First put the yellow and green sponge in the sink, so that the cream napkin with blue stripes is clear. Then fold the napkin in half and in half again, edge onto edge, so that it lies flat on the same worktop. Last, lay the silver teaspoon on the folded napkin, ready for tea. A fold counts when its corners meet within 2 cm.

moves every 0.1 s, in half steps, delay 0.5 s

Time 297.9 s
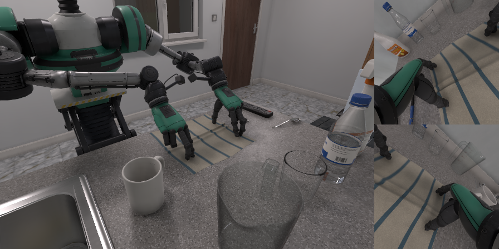C529 R492590378506600501560497420094t515492624i524601626m507601625r490540566l479539560e395530366 L531591406497600494439503580096t515510623i524394624m506393625r490459566l479461559e499557511

hold
hold
R501498498 L503498499
R500490500t500506502i500498500m500497500 L502490501t499489503i500503501m500504500
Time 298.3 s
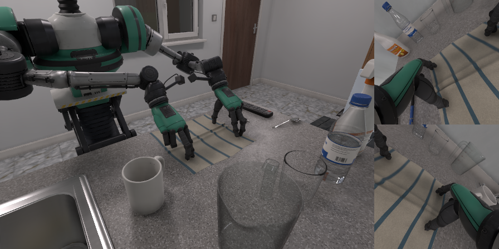C529 R492590378506600501560497420094t515492624i524601626m507601625r490540566l479539560e395530366 L531591406497600495439503580096t515510622i524394624m506393625r490459566l479461559e499557510

R497488503499502502500t500509501i500493500m500492500 L499484502502504501500t500485502i500508501m500509500
R490488509500506504500t500510500i500489500m500488500 L494486504504506500500t500485501i500511501m500513500
R486492513t500506499i500490500m500488500 L491490507i500512500m500513500
R486496513t500506499i500491500m500495500 L491494507t500499500i500511500m500513501
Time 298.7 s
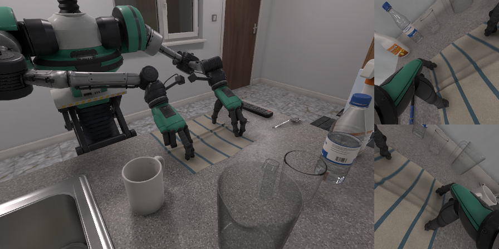C529 R492590378506600501560497420091t515495625i524601626m507601625r490540566l479539560e395530365 L531591406497600495439503580096t515508623i524394624m506393625r490459566l479461559e499557510

R491498507t500501499i500497499m500495500 L496498505t500499500i500509500m500505500
R497502503t500502500i500497500m500497500 L499502502i500504500m500505500
R500504500i500501500m500499500 L500504500t501500500i500499500m500501500
R500506500t500506500i500497500m500497500r500500499l500500499 L500504500t500495500i500502500m500505500r500500498l500500499
